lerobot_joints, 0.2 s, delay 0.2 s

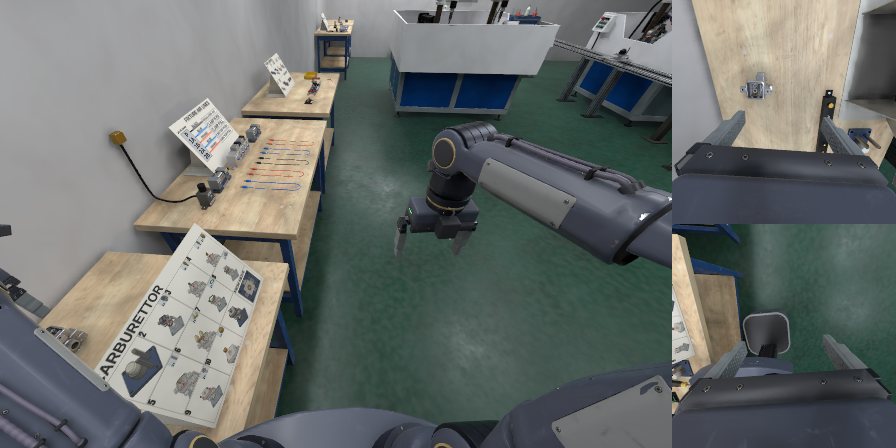R joints -2 6 14 95 -21 85 19, 391 -213 369, 0 0 -100, 0 -100 0, 110. L joints 34 32 -29 54 4 81 -72, 374 654 266, 0 0 -100, -24 -97 0, 110. Torso joints 593. Base. Camera 54 -4 771, 72 -5 -69, -6 -100 0
{"right_j1.pos": -1.7, "right_j2.pos": 6.1, "right_j3.pos": 14.4, "right_j4.pos": 95.3, "right_j5.pos": -20.8, "right_j6.pos": 85.0, "right_j7.pos": 19.1, "right_grip.pos": 100, "left_j1.pos": 34.5, "left_j2.pos": 31.6, "left_j3.pos": -29.0, "left_j4.pos": 53.8, "left_j5.pos": 4.4, "left_j6.pos": 80.6, "left_j7.pos": -71.6, "left_grip.pos": 100, "t1.pos": 592.8, "forward.pos": 0.0, "left.pos": 0.0, "turn_left.pos": 0.0}

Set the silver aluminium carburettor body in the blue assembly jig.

{"right_j1.pos": -1.7, "right_j2.pos": 6.0, "right_j3.pos": 14.4, "right_j4.pos": 95.3, "right_j5.pos": -20.8, "right_j6.pos": 85.0, "right_j7.pos": 19.1, "right_grip.pos": 100, "left_j1.pos": 45.2, "left_j2.pos": 47.4, "left_j3.pos": -26.1, "left_j4.pos": 31.9, "left_j5.pos": 9.5, "left_j6.pos": 85.7, "left_j7.pos": -73.8, "left_grip.pos": 100, "t1.pos": 592.8, "forward.pos": 0.0, "left.pos": 0.0, "turn_left.pos": 0.0}
